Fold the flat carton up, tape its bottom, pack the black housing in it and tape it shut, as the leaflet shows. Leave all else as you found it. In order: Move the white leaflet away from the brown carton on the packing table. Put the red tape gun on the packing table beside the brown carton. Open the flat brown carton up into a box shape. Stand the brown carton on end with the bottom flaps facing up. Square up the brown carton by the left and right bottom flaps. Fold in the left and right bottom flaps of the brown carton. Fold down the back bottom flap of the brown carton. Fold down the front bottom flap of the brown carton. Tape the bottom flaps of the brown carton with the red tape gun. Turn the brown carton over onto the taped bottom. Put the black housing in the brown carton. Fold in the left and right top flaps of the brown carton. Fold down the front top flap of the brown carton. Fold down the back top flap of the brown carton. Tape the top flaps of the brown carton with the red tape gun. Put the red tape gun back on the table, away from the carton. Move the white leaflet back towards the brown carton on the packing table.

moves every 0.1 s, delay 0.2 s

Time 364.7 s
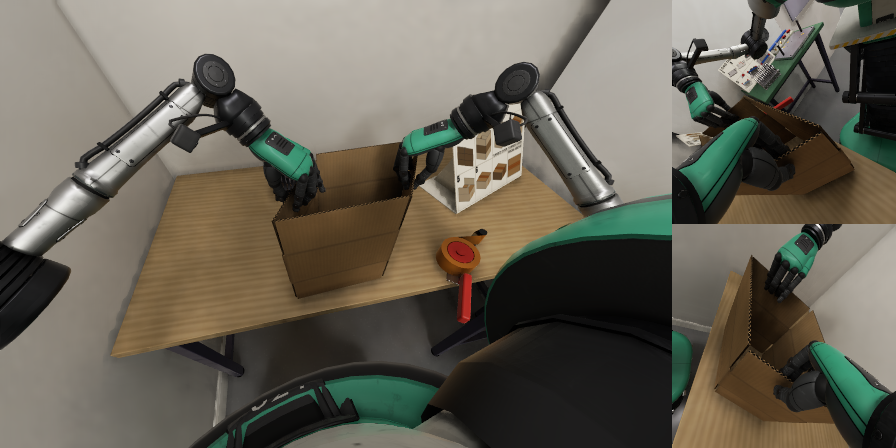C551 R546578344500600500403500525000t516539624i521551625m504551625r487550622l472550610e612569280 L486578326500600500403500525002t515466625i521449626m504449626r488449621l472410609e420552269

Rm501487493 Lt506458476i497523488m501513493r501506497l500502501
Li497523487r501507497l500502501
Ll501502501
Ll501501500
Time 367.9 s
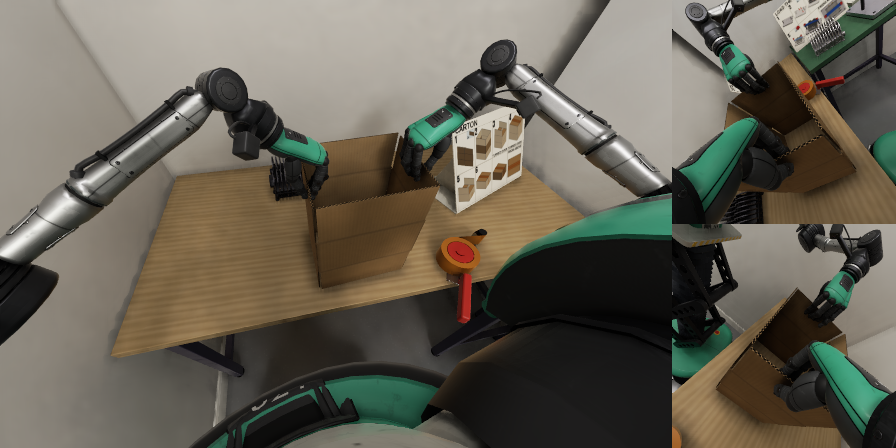C551 R552578352501600500405500469000t516539624i521551625m505550625r487549621l473548609e613550293 L493578334500600500405500469000t514464624i521452625m503450625r487449622l473415610e418552268

Rt501511496i499494497m500497498r501498499 Lt501489496i499506497m501503498r500502499l500501500
Rt500499500i501500500m501500500r500501500l500501500 Lt500501500i500499500m500499500r500499500l500499500
Rt500499500i501501500m501501500l500502500 L500499500
Rt500499500i500502500m500502500r500502500l500503500 Lt500500499i501496501m500498500r500498500l500498500
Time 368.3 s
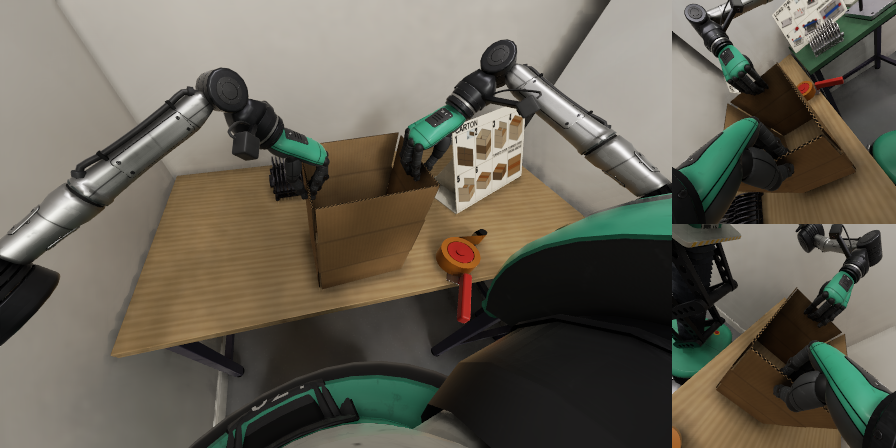C551 R552578352500600500405500469000t516536624i522552626m504551625r487549622l473548609e613550293 L493578334500600500405500469001t514467624i521453624m503450625r487448622l472414610e418552268

Rt500499500i500502500m500503500r500503500l500503500 Lt500500499m500497500r500497500l500497500
Rt500495500i500507500m500508500r500507500l499505500 Lt501503500i500490501m500492500r500492501l500495499
Rt499490500i500514500m500513500r500514500l499517501 Lt501509500i500484499m500486500r499487501l500492497
Rt499486500i500516500m500514500r500517500l499520500 Lt501514500i500477499m500483500r499485500l500489495
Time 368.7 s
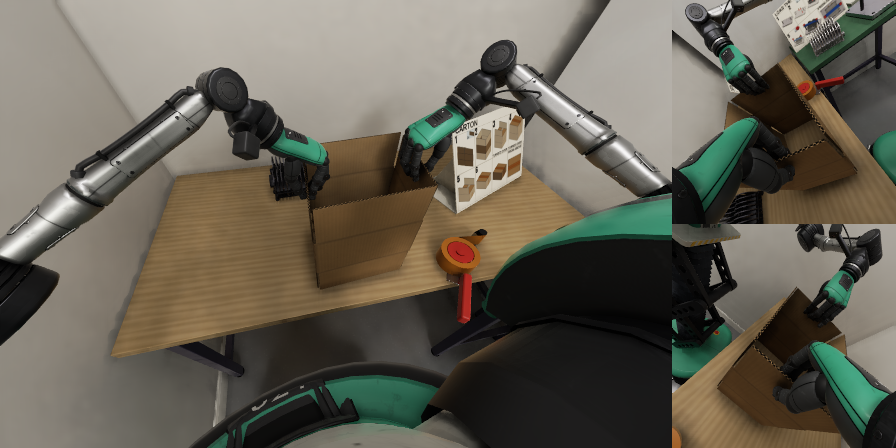C551 R552579352500600500405500469006t516534624i522556626m504555625r487553621l473552609e613550293 L493578334500600500405500469006t514469624i521450626m503446625r487444622l472410609e418552268

Rm500513500r501511500l500513500 Lt500510500m501487500r500489500l500491496
Rt500495500r500509500l500509499 Lt500504500i500491501r500493499l500493497
Ri499502500r500505500l500505500 Lt500499501r501496499l500497499
Rm500501500 Ll501500500
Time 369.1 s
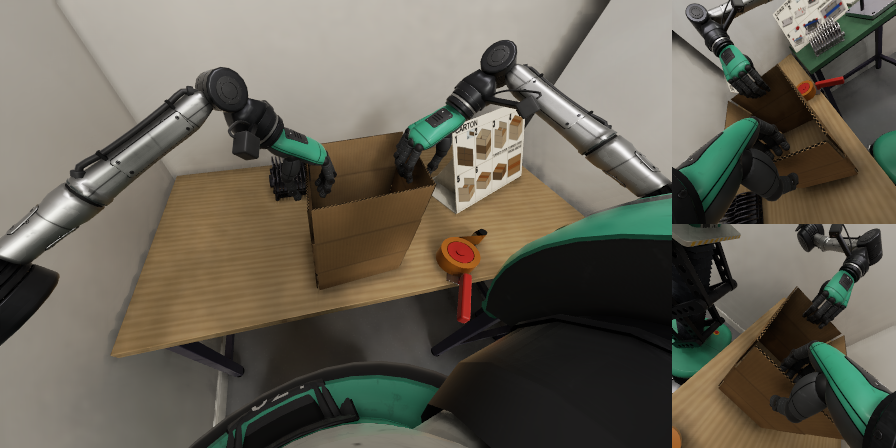C551 R552579352500600500405500469035t515521624i522571626m504571625r488570621l472571609e613550293 L493578334500600500405500469038t515481624i521428625m504428625r487429622l472400605e418552268

Ll501502501
Ll501503501
Ll500504502
hold
Ll500503502
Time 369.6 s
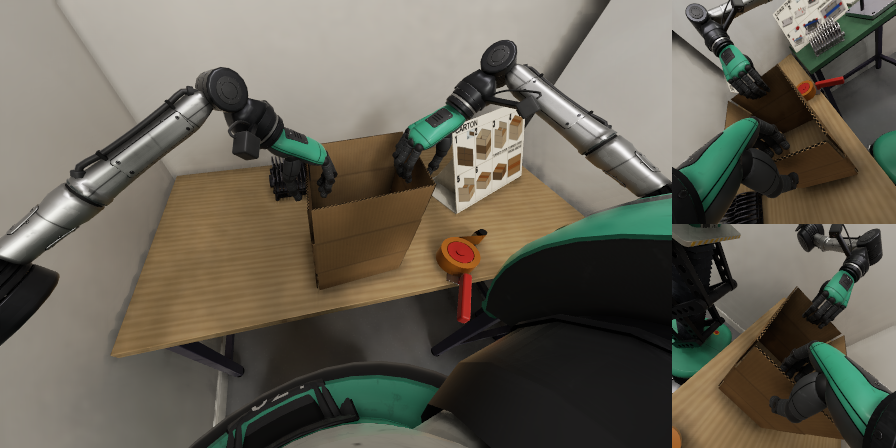C551 R552579352500600500405500469036t515521624i521572626m504572625r487573621l472575609e613550293 L493578334500600500405500469036t515479625i521428625m504428625r488427621l472403606e418552268

Ll500504502
R500497500 L500497500l500504502
R499482500 L501483500l500504501
R499465500 L502466499l500503501
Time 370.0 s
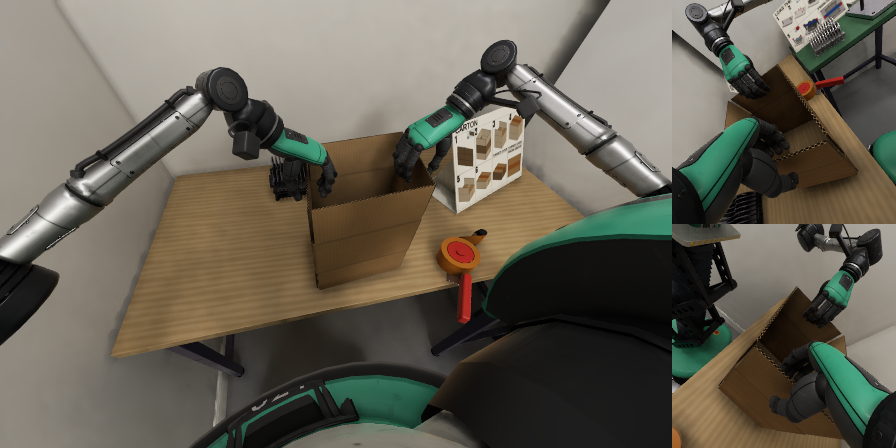C551 R552578352501600500405500469036t515521624i521572626m504572625r487573621l472575609e613550293 L493577334500600500405500469036t515479625i521428625m504428625r488427621l472409608e418552268

R499456500 L502458499l500503501
R500458500500501501500t500503500i500497500m500497500r500497500l500497500 L500460499500499500500t500496499i500503500m500503500r500502500l500504500
R504473501498507503500t500509500i500491500m500492500r500492500l500492500 L495474499500494497500t500491499i500508500m500508500r500508500l500509500
R509489502496514505500t500506500i500493500m500494500r500494500l500494500 L491489499500488494500t500493500i500507500m500506500r500506500l500512500e485500491
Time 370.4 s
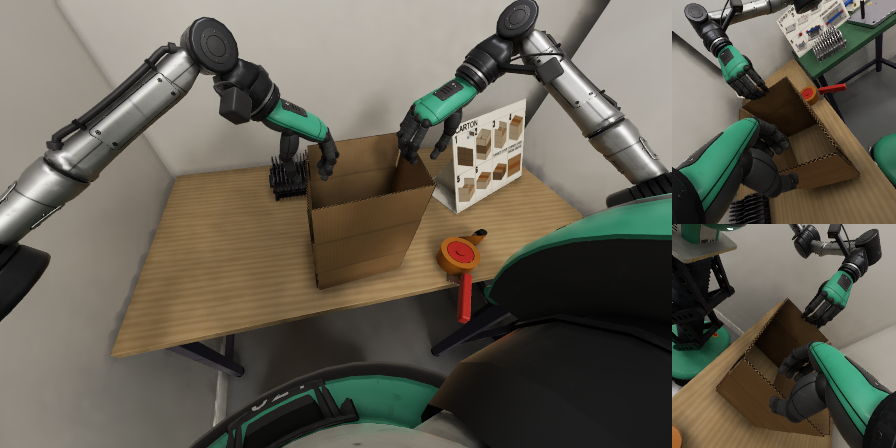C551 R551562352500600500405500470035t515522624i521572626m504572625r487572621l472574609e610548297 L493563334500600501405500468035t515478625i521428625m504428625r488427621l472413610e419545270

R512498503496518506500t501512497i500494498m500497499r500494500l500494500 L488498499499485493500t501489498i500505499m500502499r500506500l500514500
R512498502496518506500t500501500i500497500m500498500r500498500l500498500 L488498499500485493500t500501500i500502500m500502500r500501500l500501500
R511499502496518506500t499502500i500496500m500496500r500495500l500495500e514494481 L488498499500485493500t500498500i500504500m500504500r500504500l500501500
R510499503496518506500i500498501e506514486 L488497499500485492500r500504500l500506500
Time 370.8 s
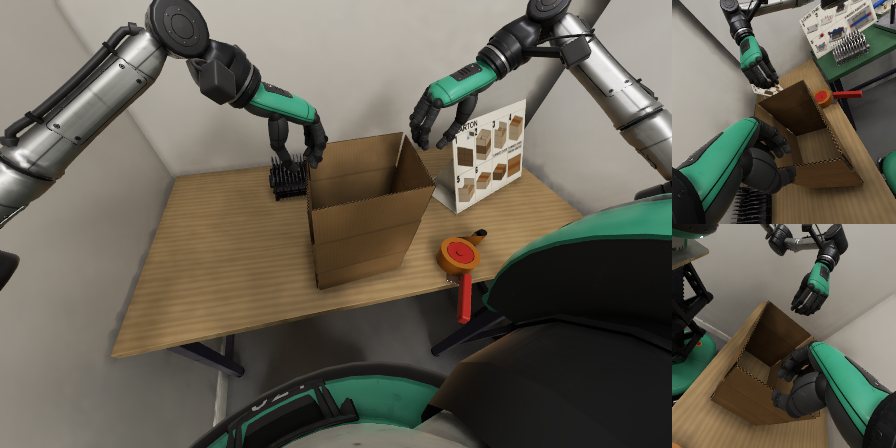C551 R555560353491600495401491492016t516532623i521563625m504565625r487564622l472566609e616543291 L489560334509600501413508451018t515468623i521436625m504434625r488435621l472426610e412546266

R510500504496518506500t500502500i500498500m500496500 L489498500499485492500i500503500m500504500r500504500l500511500
R512499504496518506500t501513497i500493498m500497499 L489499500500485493500t500496499i500503499m500501500l501510500
R512499503496519506500t500500501i500499500m500499500 L490500499500485493500t502480493i499511496m500505498
R511501502496517505500t500504499i500497499m500498500 L491503499500486493500t500501500i500499500m499500500
